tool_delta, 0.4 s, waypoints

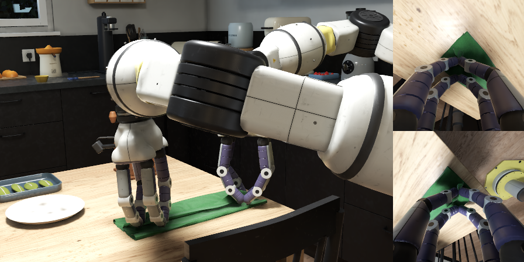R 122 449 1267, -3 99 -10, 98 0 -22, 0, tips 30 -11 235, 29 13 235, -29 9 236, -29 -9 236. L -122 449 1115, 10 99 -2, 21 0 98, 0, tips 30 9 234, 29 -11 235, -29 -10 236, -29 9 236. Camera 1232, 0 21 98, 100 2 0

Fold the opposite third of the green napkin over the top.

R500500500499500500532t500479499i500519499m500522499r500477499 L500500500500499500533t500522500i500480500m500478499r500523499
